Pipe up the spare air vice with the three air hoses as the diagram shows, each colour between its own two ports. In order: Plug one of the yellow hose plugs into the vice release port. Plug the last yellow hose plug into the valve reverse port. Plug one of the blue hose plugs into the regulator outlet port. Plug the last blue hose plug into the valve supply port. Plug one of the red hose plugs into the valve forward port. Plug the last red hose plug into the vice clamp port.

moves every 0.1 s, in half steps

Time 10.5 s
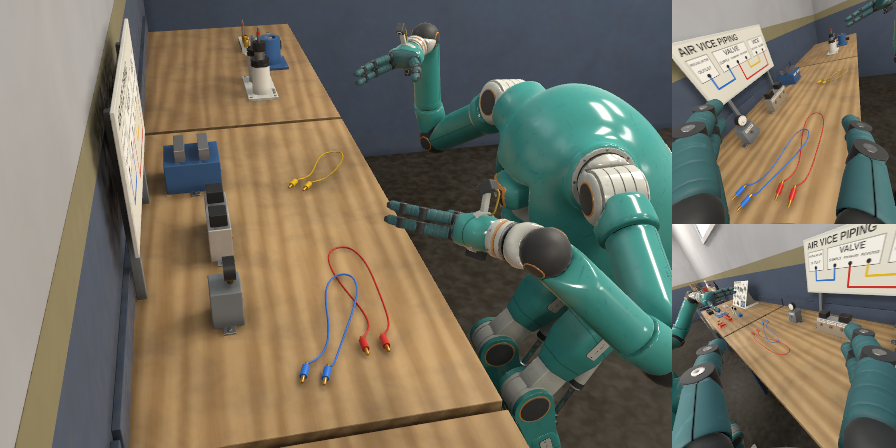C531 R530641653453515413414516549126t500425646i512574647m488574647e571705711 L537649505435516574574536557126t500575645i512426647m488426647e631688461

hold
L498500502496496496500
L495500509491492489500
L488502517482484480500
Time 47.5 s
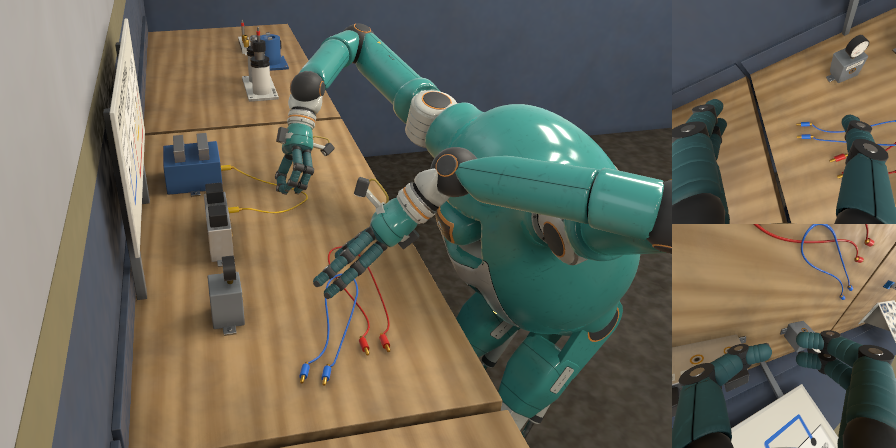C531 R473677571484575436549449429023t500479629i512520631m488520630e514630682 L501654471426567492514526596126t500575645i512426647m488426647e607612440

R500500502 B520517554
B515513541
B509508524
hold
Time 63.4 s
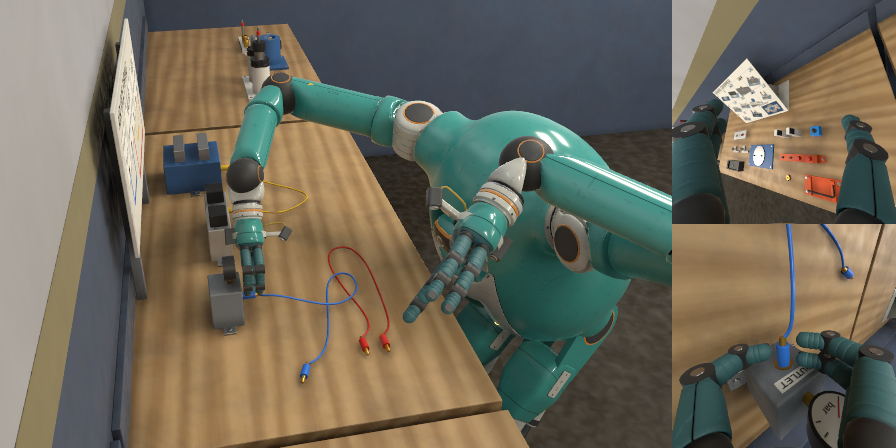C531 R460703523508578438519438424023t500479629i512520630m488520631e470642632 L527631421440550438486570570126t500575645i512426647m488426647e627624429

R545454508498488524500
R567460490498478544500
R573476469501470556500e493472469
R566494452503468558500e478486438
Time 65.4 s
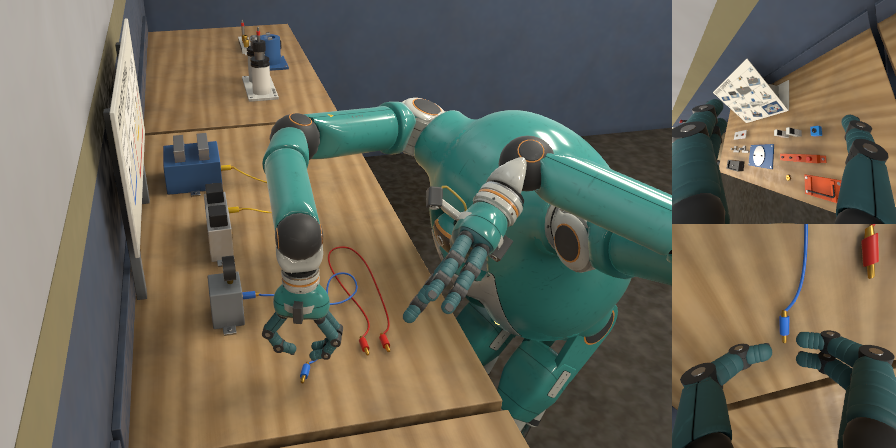C531 R486701478500600500600500490023t500479629i512520630m488520631e481636553 L527631421440550438486570570126t500575645i512426647m488426647e628624429

R500502500
R501512506498502500500
R501526512496504500500
R501538516494506501500
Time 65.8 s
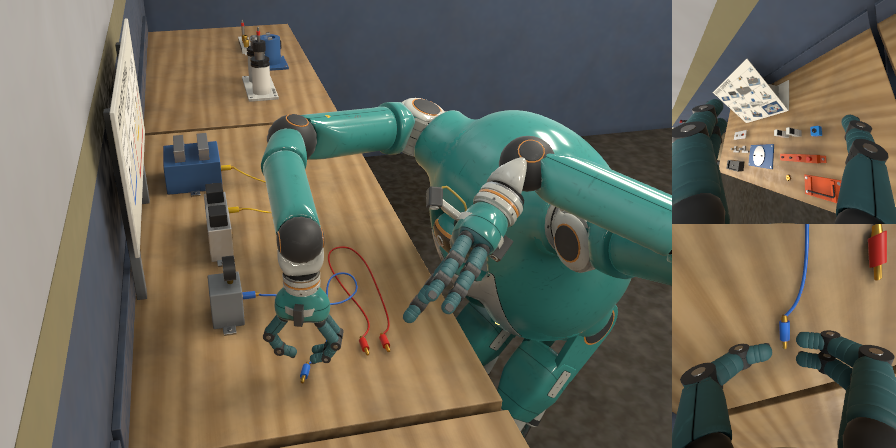C531 R486705480499600498599500488023t500479629i512520630m488520631e479637555 L527631421440550438486570570126t500575645i512426647m488426647e628624429

R503542514492506501500
R503538510e489508513
R503536506
R500526502
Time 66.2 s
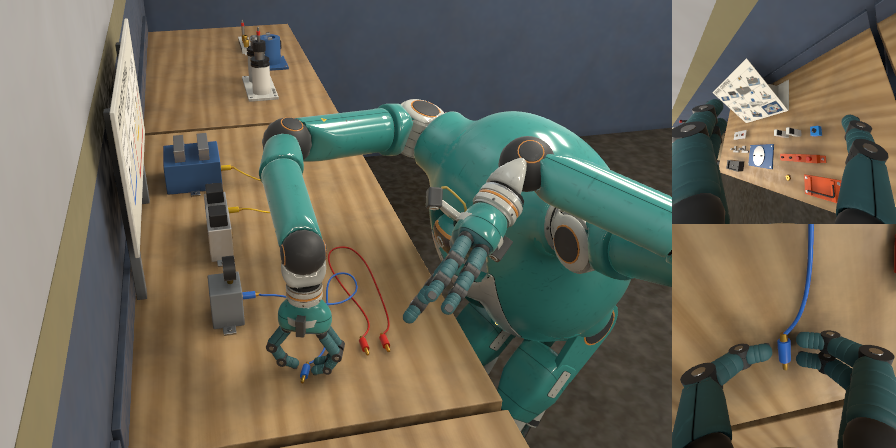C531 R487713482499600495599500486023t500479629i512520630m488520631e477640557 L527631421440550438486570570126t500575645i512426647m488426647e627625429

R500518500
R500510500
hold
Ri500500501
hold
Rt500503500i500497501m500496500
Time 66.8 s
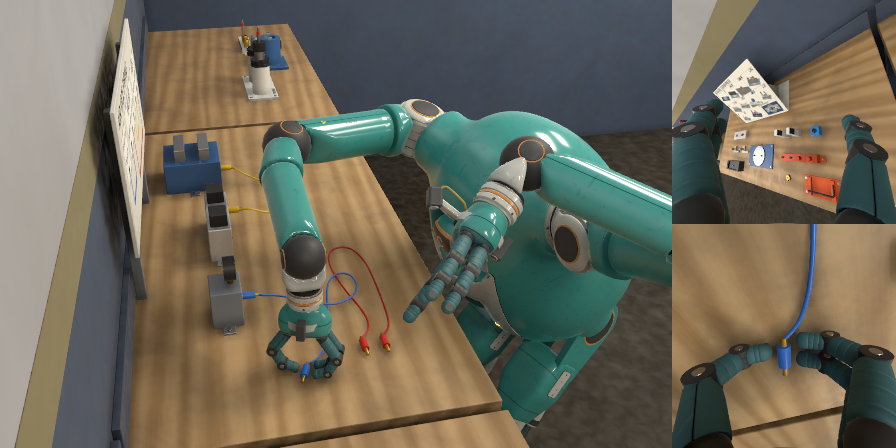C531 R487715482499600495599500486023t500479629i512519630m488520631e477641557 L527631421440550438486570570126t500575645i512426647m488426647e627624429

Rt500505500i500496501m500495500
Ri500496501m500495500
Rt500503500i500495501m500495500
Rt500503500i500496501m500495500
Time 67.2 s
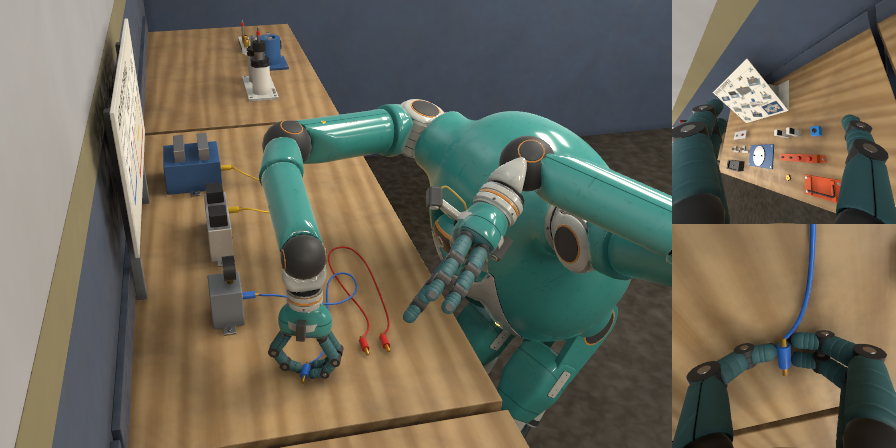C531 R487715482499600495599500486012t500484629i512514630m488514631e477641557 L527631421440550438486570570126t500575645i512426647m488426647e627624429

Rt500503500i500495501m500495500
Rt500498500i500495501m500500499
R498504500i500495500m500500499
Ri500495500
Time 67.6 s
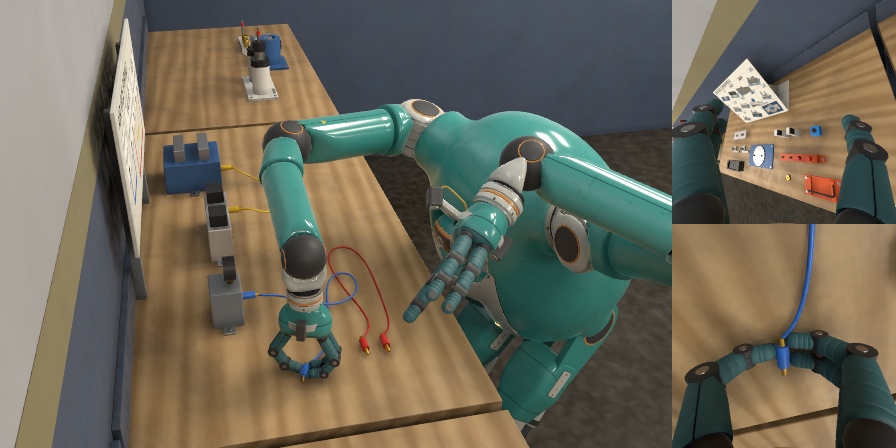C531 R487715482499600495599500486011t500483629i512510630m488513631e477641557 L527631421440550438486570570126t500575645i512426647m488426647e627624429

Ri500495500
Rt500503499i500499499m500499499
Rt500509496i500495497m500494497
Rt500514492i500491494m500490494
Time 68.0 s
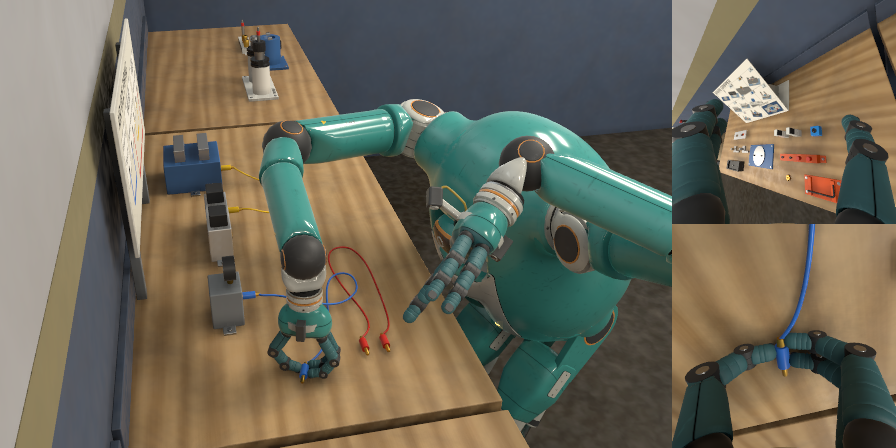C531 R487715482499600495599500486009t500484629i512508630m488512630e477641557 L527631421440550438486570570126t500575645i512426647m488426647e627624429

Rt500515491i500489494m500488494
hold
hold
Rm500488494
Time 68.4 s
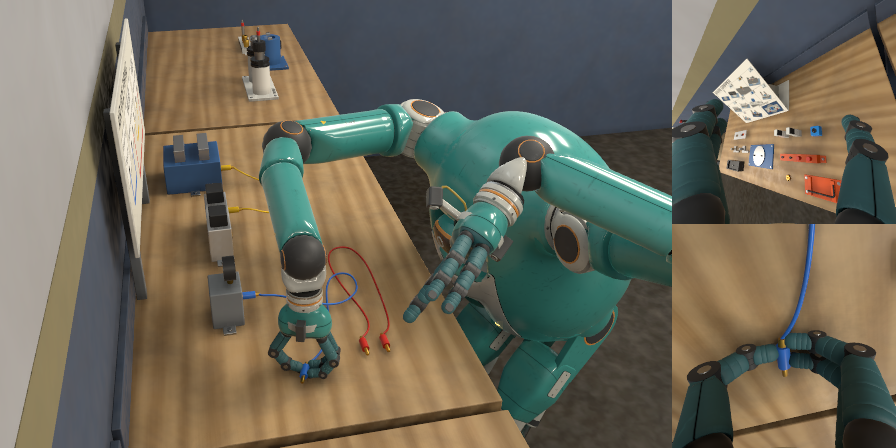C531 R487715482499600495599500486006t500486628i512508629m488511630e477641557 L527631421440550438486570570126t500575645i512426647m488426647e627624429

Ri500488494
hold
R500500500
R500482500498502500500
R498458504496506500500
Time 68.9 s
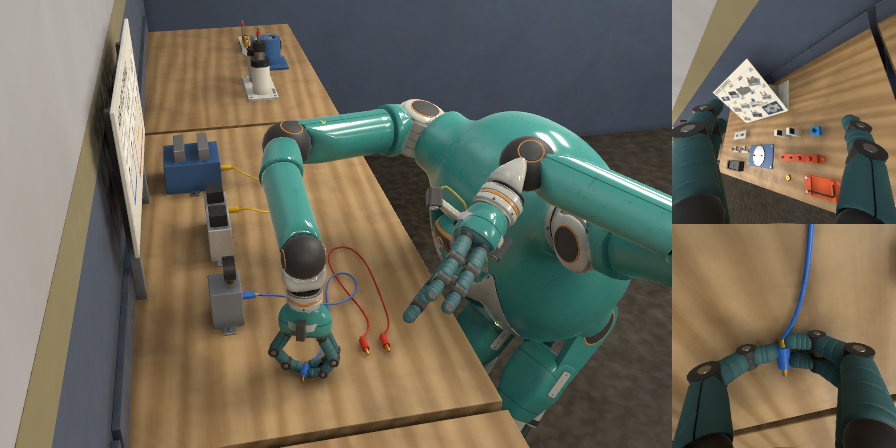C531 R487714482499600495599500486006t500486628i512508630m488511630e477641558 L527631421440550438486570570126t500575645i512426647m488426647e627624429

R494436527482514504500
R489428555469524507500
R485444576455528508500e455448643
R486468586448528507500e462470656
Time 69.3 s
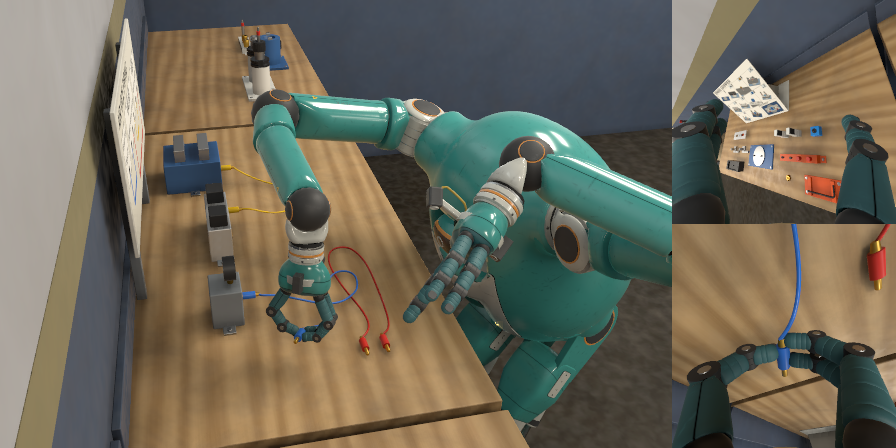C531 R484700491492596474595500470006t500486628i512508630m488511630e469631578 L527631421440550438486570570126t500575645i512426647m488426647e627624429

R488480591446528503500
R489486595446528499500
R487486602453530490500
R482490610462530479500
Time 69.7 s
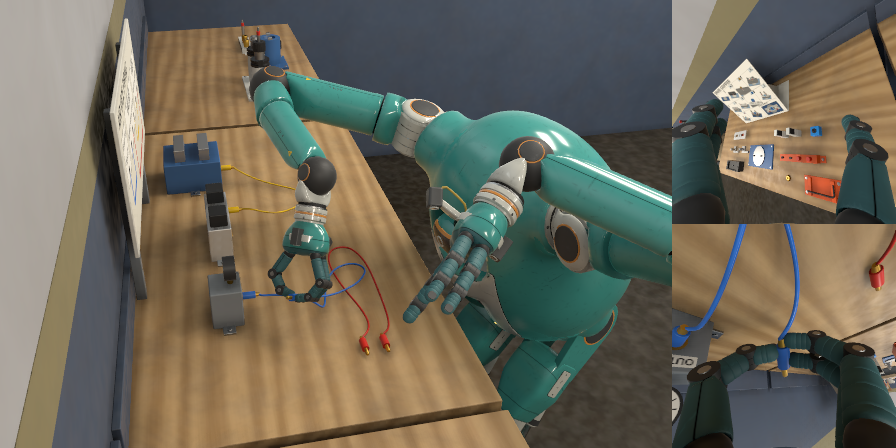C531 R481696511483580442587484453006t500486628i512508630m488511630e466633614 L527631421440550438487570570126t500575645i512426647m488426647e628624429

R474494613479530470500
R468498613494530462500
R472500611502528460500
R478504613504526461500
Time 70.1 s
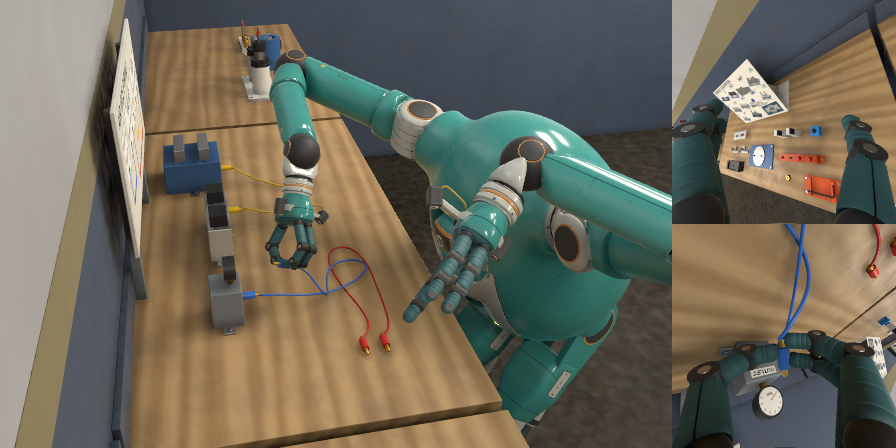C531 R475695535489578438567460438006t500486628i512508630m488511630e478633645 L527631421440550438486570570126t500575645i512426647m488426647e628624429

R478510613504526461500
R476516611505526463500
R472520611505526463500
R468522607505524465500
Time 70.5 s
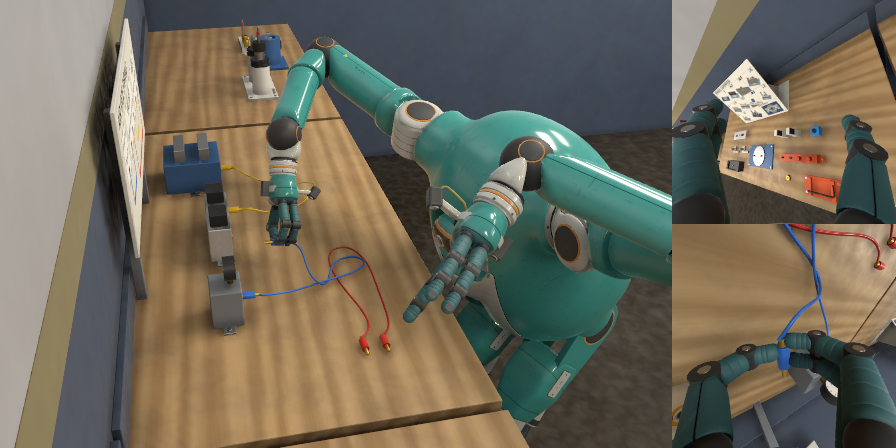C531 R470698560499581441540447426006t500486628i512508630m488511630e495631663 L527631421440550438486570570126t500575645i512426647m488426647e628624429

R456524592505520471500
R447528577504518478500
R445524551503512486500
R450520529503508492500
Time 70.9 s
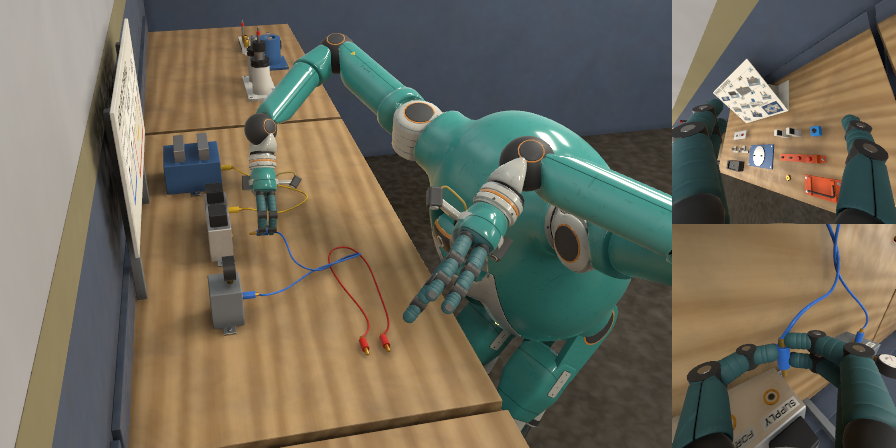C531 R460703577505582443521443420006t500486628i512508630m488511630e501631666 L527631421440550438486570570126t500575645i512426647m488426647e628624429

R471512511
R490504503
hold
hold
hold
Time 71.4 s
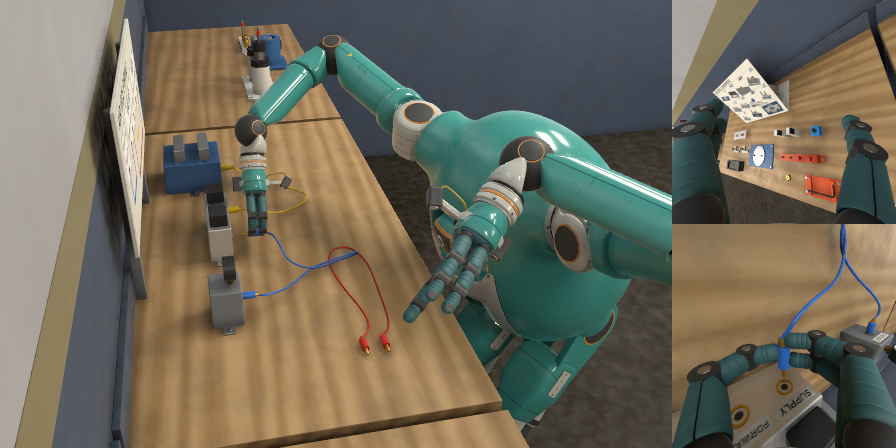C531 R456705578506582444519444419006t500486628i512508630m488511630e499632665 L527631421440550438486570570126t500575645i512426647m488426647e628624429

hold
hold
R488498499500504496500
R476498496501506494500
R476500496501504494500
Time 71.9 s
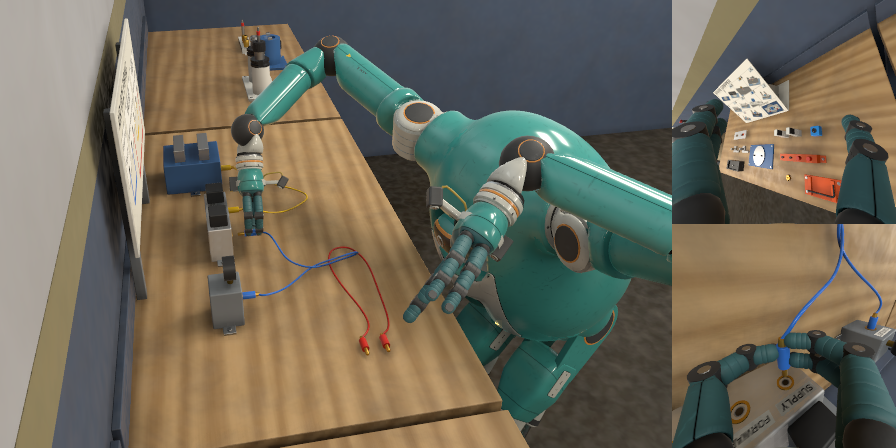C531 R454705578506583444516444419006t500487628i512508630m488511630e497632664 L527631421440550438486570570126t500575645i512426647m488426647e628624429

R484500496
R488500497
R488500497
R488500497
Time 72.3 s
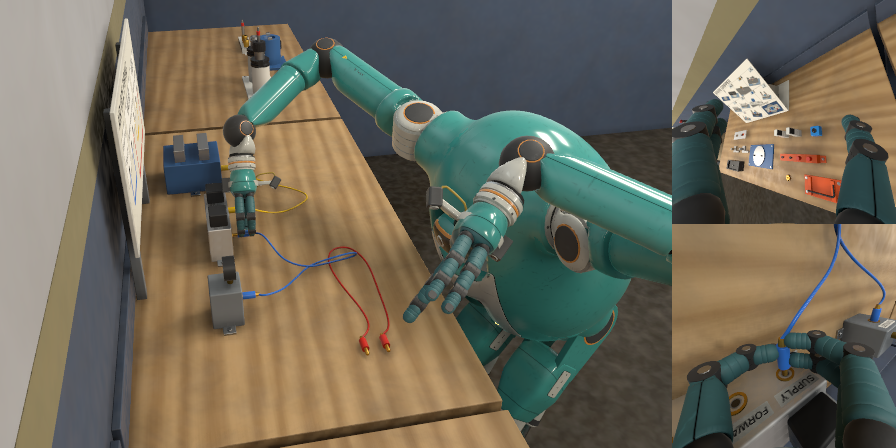C531 R451705577507583444514444419006t500487628i512508630m488511630e495633662 L527631421440550438486570570126t500575645i512426647m488426647e628624429

R488500499
R490498499
hold
hold
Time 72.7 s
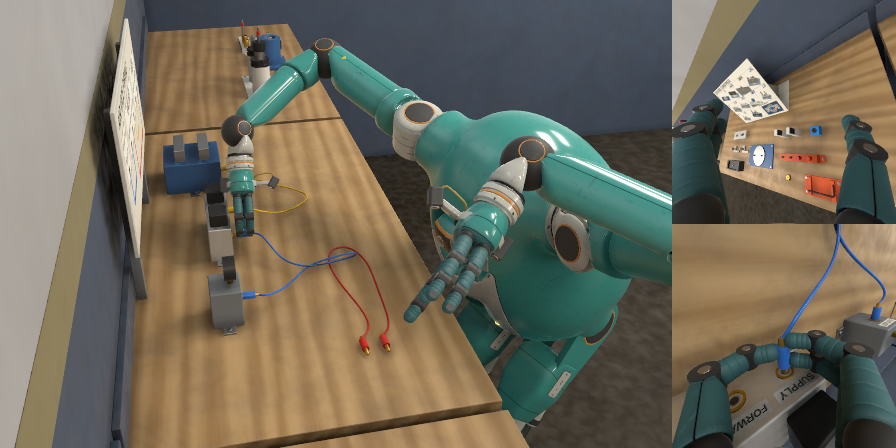C531 R450705577507583444514444419006t500487628i512508630m488511630e494633662 L527631421440550438486570570126t500575645i512426647m488426647e628624429

R488500499
R484498498500498498500
R482498498
R480498498
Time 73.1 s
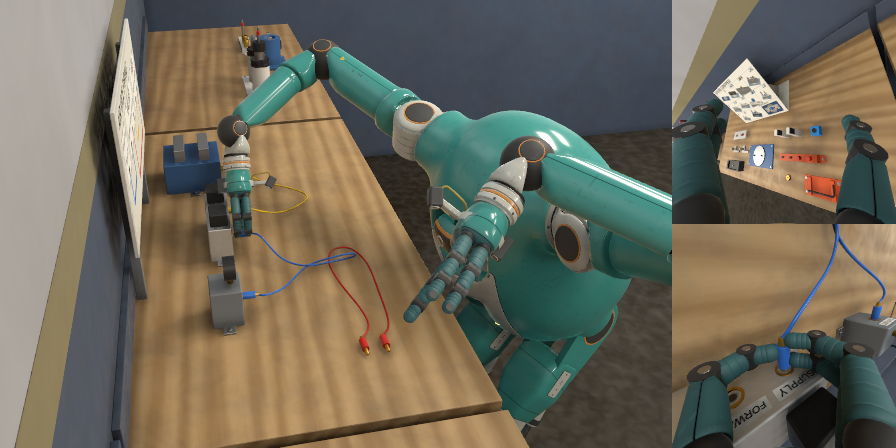C531 R449705577510583444515444419006t500487628i512508630m488511630e493633661 L527631421440550438486570570126t500575645i512426647m488426647e628624429

R476500496
R474500496
hold
R482498498
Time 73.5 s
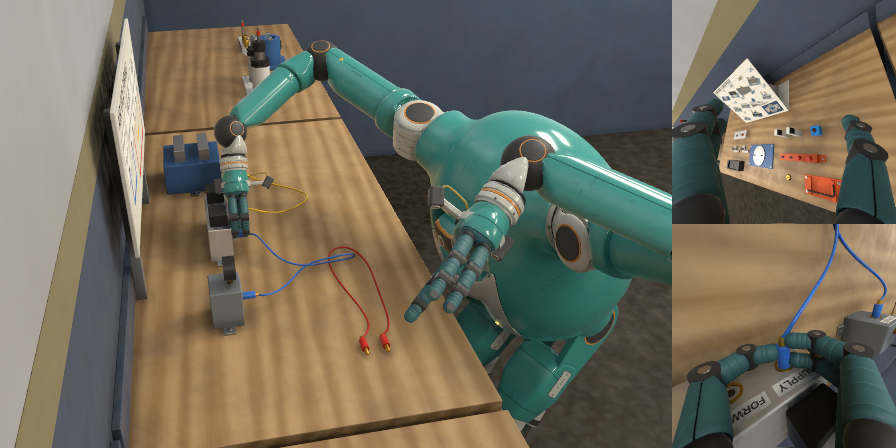C531 R448705577509583444515444419006t500487628i512508630m488511630e492633660 L528631421440550438486570570126t500575645i512426647m488426647e628624429

hold
Rt500514492i500488493
R484498498
R494498501
R504498502
R506498501
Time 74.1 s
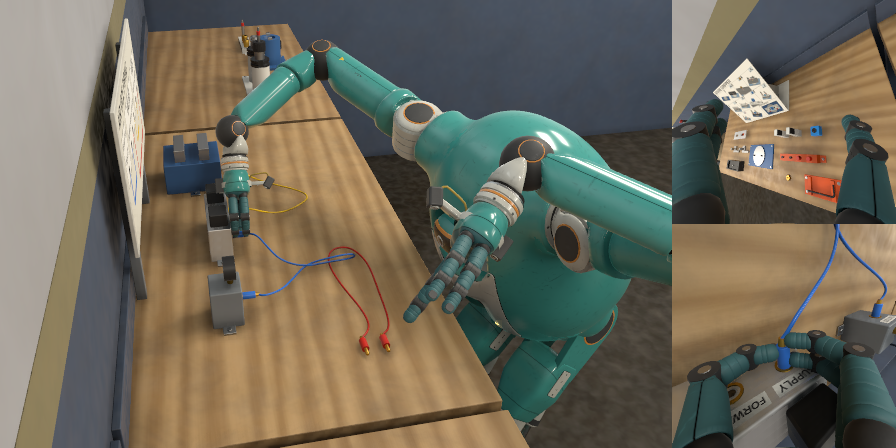C531 R448705577508583444515444419006t500487628i512508630m488511631e493633661 L527631421440550438486570570126t500575645i512426647m488426647e628624429

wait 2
Rt500514492m500487493
R502500500t500509495i500493495m500492495
Rt500500499i500503498m500501498
Rt500493502i500510500m500507500
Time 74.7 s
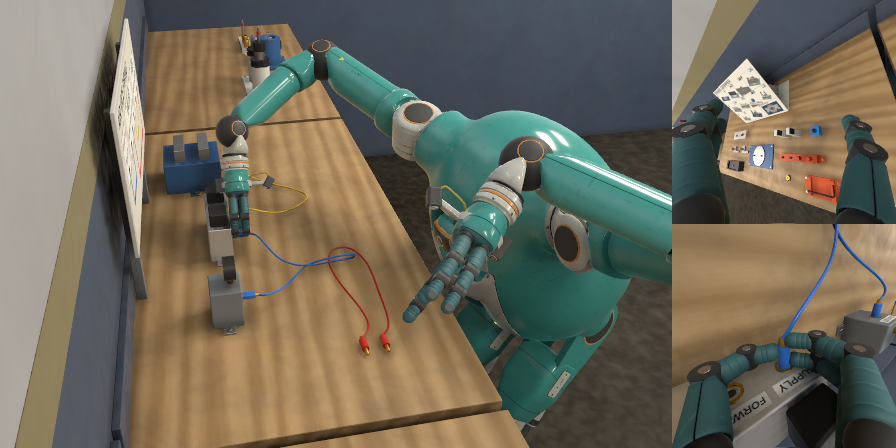C531 R448705577509583444515444419007t500486628i512509630m488512631e493633661 L527631421440550438486570570126t500575645i512426647m488426647e627624429

Rt500492502i500511500m500508500
Rt500493502i500511501m500508500
Rt500497500i500505500m500504500
R500496502i500501500m500501500
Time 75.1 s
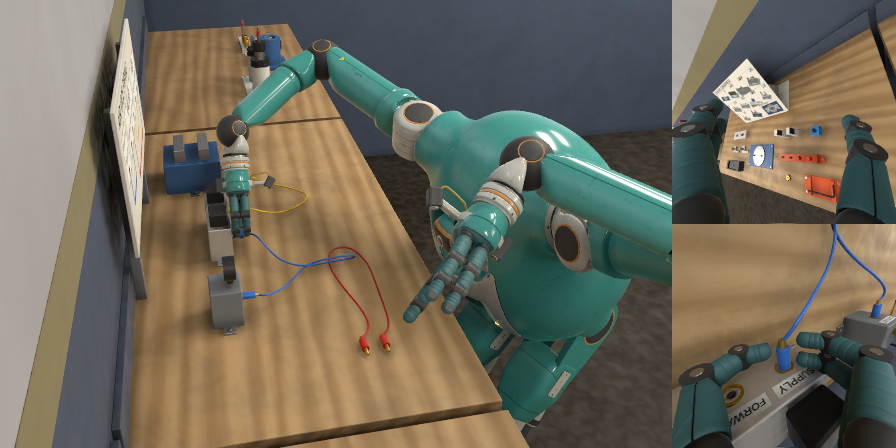C531 R448705577509583444515443419025t500479630i512521630m488520630e493633661 L527631421440550438486570570126t500575645i512426647m488426647e628624429

R507478509t500501499
R521460512500496504500t500501500m500499500
R549452487500482520500
R574458455501466536500
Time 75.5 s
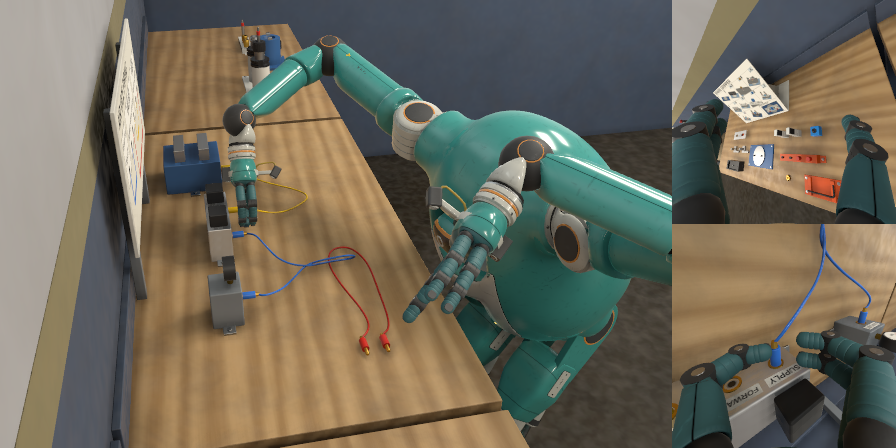C531 R454698577506583445523445420023t500479629i512520630m488520630e498631664 L527631421440550438486570570126t500575645i512426647m488426647e627624429

R583476426504456546500
R582492408506452548500
R576500394510450543500
R568500391514448539500
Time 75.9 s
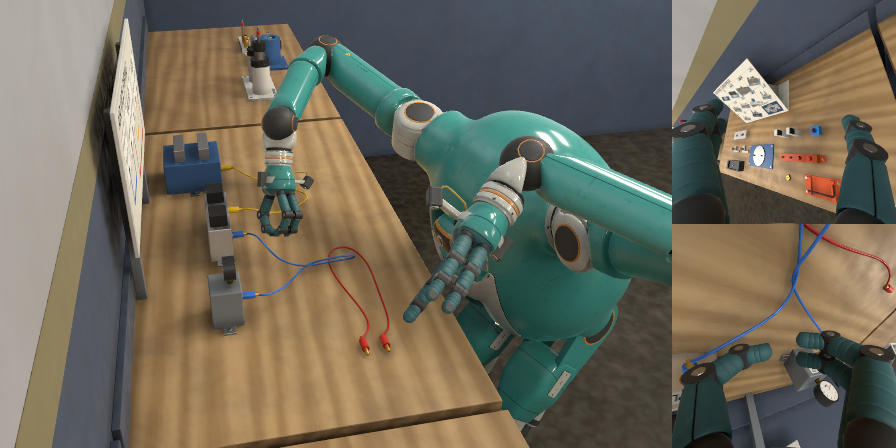C531 R471695559496586450565464433023t500479629i512520630m488519630e492631659 L527631421440550438486570570126t500575645i512426647m488426647e627624429

R568500391517448533500e399508389
R574500393519448526500e405496364
R583500404522450520500
R594500413526450518500
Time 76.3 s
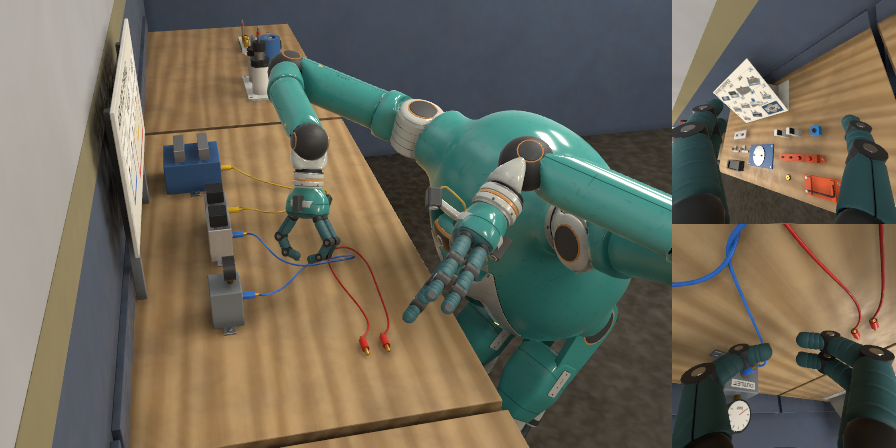C531 R487695536495592461591488460023t500479629i512520630m488519630e472632631 L527632421440550438486570570126t500575645i512426647m488426647e627624429

R590500409529450513500
R585502400535448511500e484480291
R581506396539450506500e513484292
R581508398538454502500e538494304
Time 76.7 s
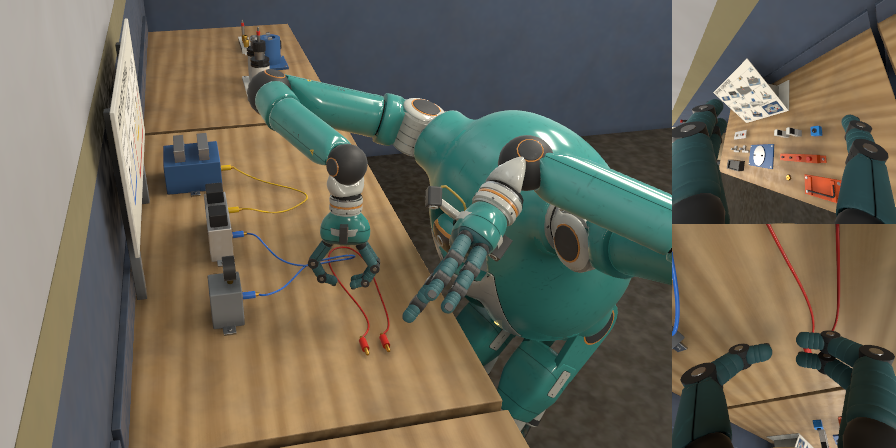C531 R503695519497598480600501491023t500479629i512520630m488519630e467628588 L527631421440550438486570570126t500575645i512426647m488426647e627624429

R580516406528462499500e549506337
R573522417516472500500
R558526434508482499500
R540522454502490500500
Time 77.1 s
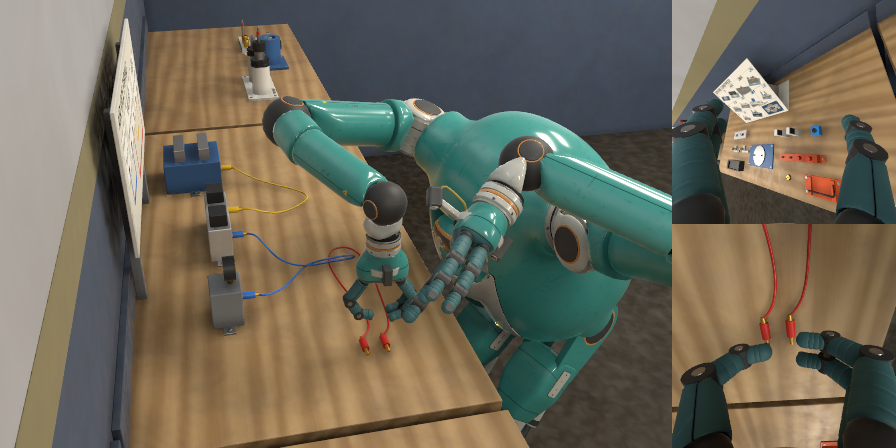C531 R521700498500600500598500518023t500479629i512520630m488519630e478631559 L527631421440550438486570570126t500575645i512426647m488426647e627624429

R522512476
R507504493
hold
hold
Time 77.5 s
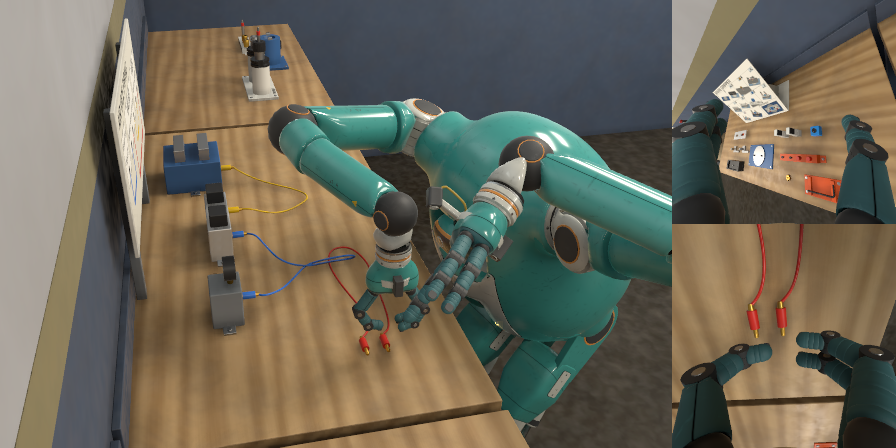C531 R524701495500600500598501519023t500479629i512520630m488519630e480632555 L527631421440550438486570570126t500575645i512426647m488426647e627624429

R497512510496500504500
R494526521493498511500
R492536527491496515500
R494538527489496515500e495498509
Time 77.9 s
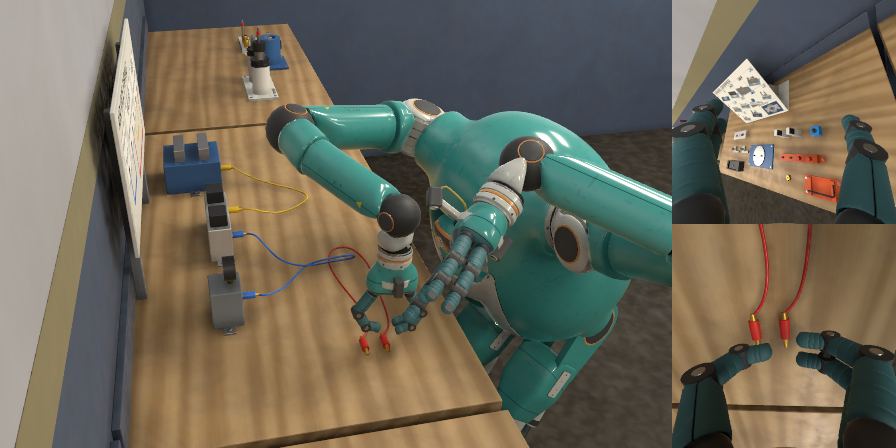C531 R522706499493600495598508521023t500479629i512520630m488519630e479633557 L527631421440550438486570570126t500575645i512426647m488426647e627624429

R496538518493498511500e496502502
R497536508496500504500
R498530504
R500520502
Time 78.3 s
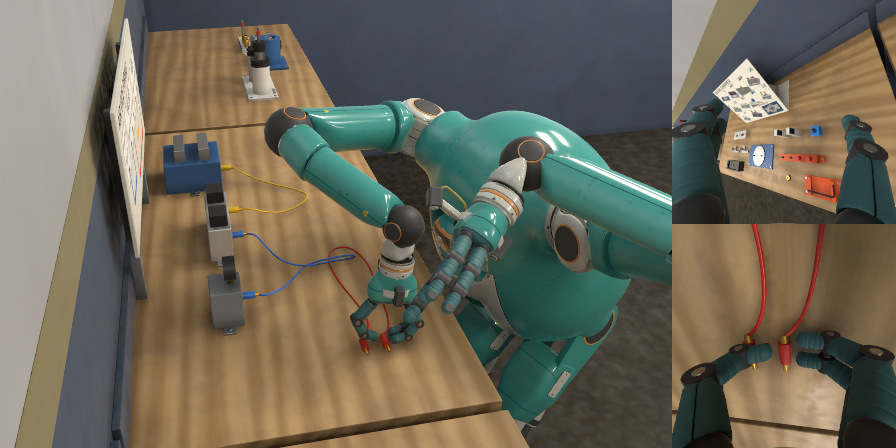C531 R521713501488599492597513521023t500479629i512520630m488519630e478635557 L527631421440550438486570570126t500575645i512426647m488426647e627624429

hold
R500508500
hold
Rt500499501
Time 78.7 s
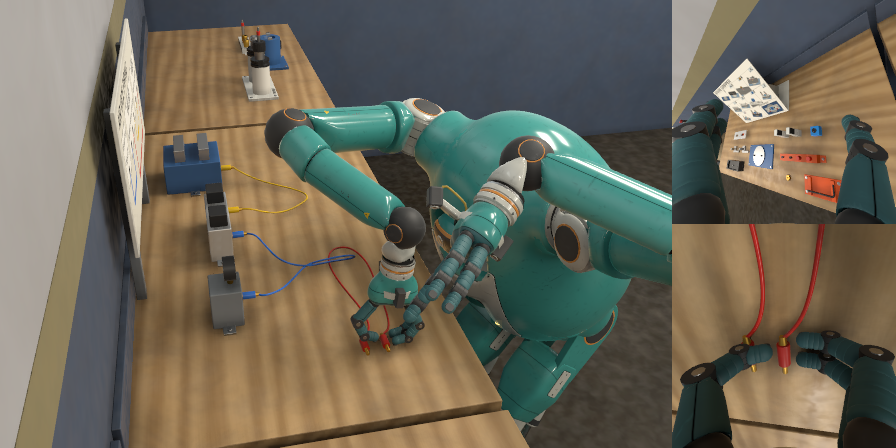C531 R522714501487599491597514521022t500480629i512520630m488519630e478635557 L527631421440550438486570570126t500575645i512426647m488426647e628624429

hold
Rt500503501i500496500m500496500
Rt500504501m500495500
Rt500504501i500496501
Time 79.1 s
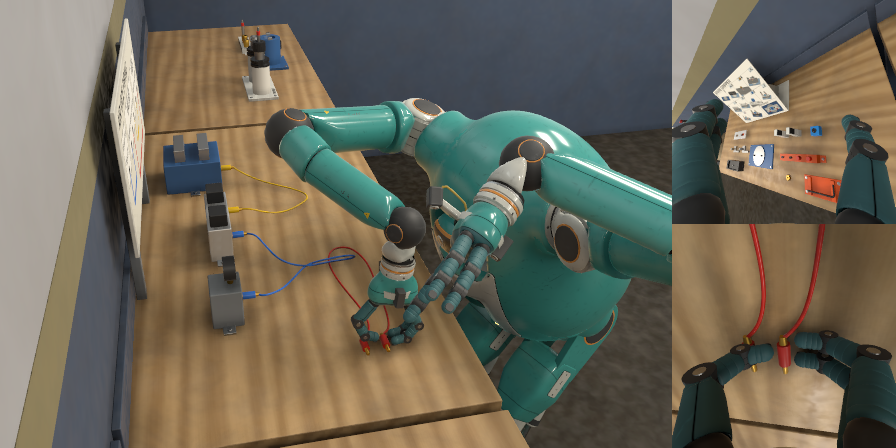C531 R522714501487599491597514521020t500481629i512518630m488518630e478635557 L527631421440550438486570570126t500575645i512426647m488426647e627624429

Rt500504500i500496500m500495500
Ri500495500m500495500
Rt500503500i500495500m500495500
Rt500503501i500495500m500495500
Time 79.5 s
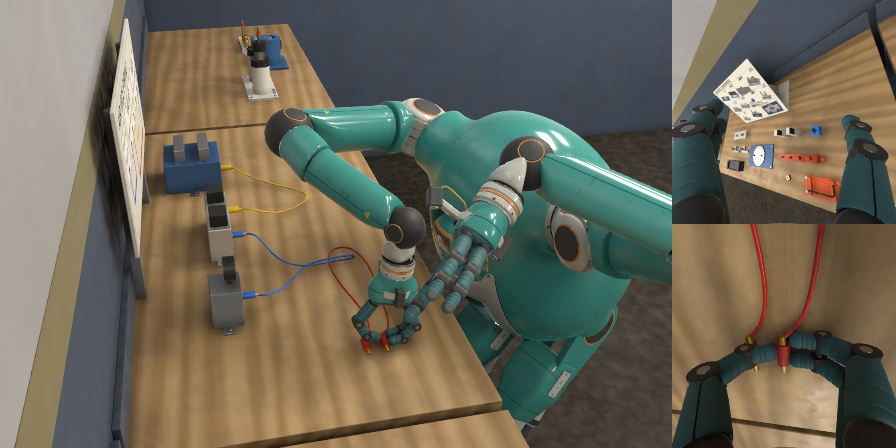C531 R521714501487599491597515521010t500485629i512512631m488512631e478635557 L527631421440550438486570570126t500575645i512426647m488426647e627624429

Rt500499501i500495500m500501500
Ri500495500m500501500
Ri500495500
Ri500494499
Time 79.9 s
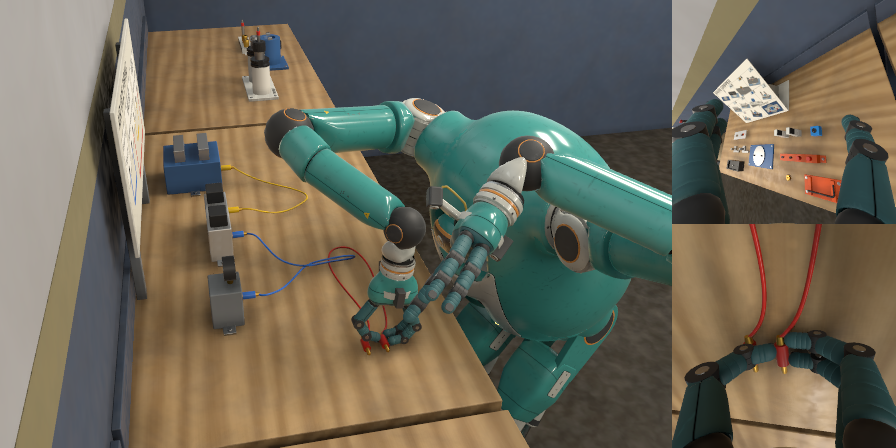C531 R522714501487599491597514521009t500484629i512508631m488512631e478635557 L527631421440550438486570570126t500575645i512426647m488426647e627624429

Rt500502500i500499499m500499500
Rt500508497i500496497m500495498
Rt500513493i500491494m500490495
Rt500516491i500488492m500488493
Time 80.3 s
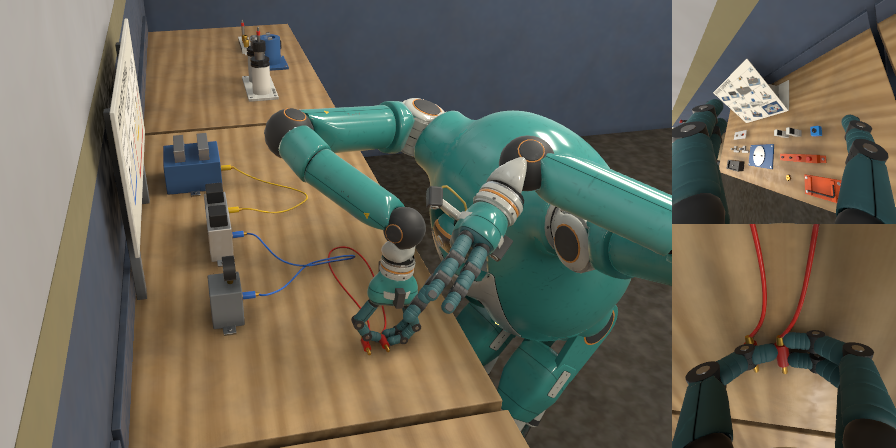C531 R522714501487599491597514521006t500485629i512507631m488511630e478635557 L527631421440550438486570570126t500575645i512426647m488426647e627624429

Ri500487492m500488493
Rt500516491
hold
hold
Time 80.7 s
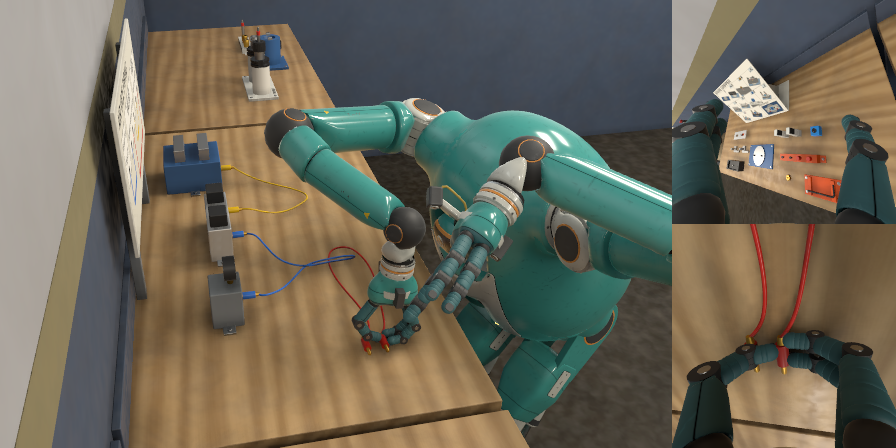C531 R521714501487599491597514521006t500486629i512507630m488510630e478635557 L527631421440550438486570570126t500575645i512426647m488426647e627624429

Rm500487493
hold
R500492502
R498470502500504498500
